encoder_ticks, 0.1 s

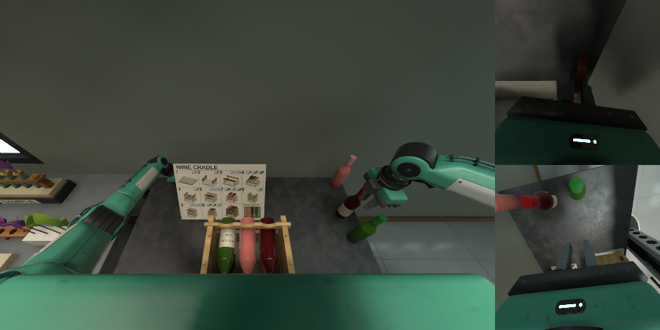R joints 59 84 -70 130 81 -84 -44, 398 -398 323, 0 0 -100, -100 1 0, 23. L joints 40 30 -40 45 73 -62 -100, 702 358 26, 19 -39 -90, 98 0 20, 12. Torso joints 799. Base. Head 0 49. Camera 133 -1 826, 65 0 -76, 0 -100 0
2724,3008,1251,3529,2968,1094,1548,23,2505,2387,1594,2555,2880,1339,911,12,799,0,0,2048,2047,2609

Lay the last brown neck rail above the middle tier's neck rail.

2724,3009,1251,3529,2968,1094,1548,23,2500,2402,1595,2591,2877,1328,934,0,799,0,0,2048,2049,2610
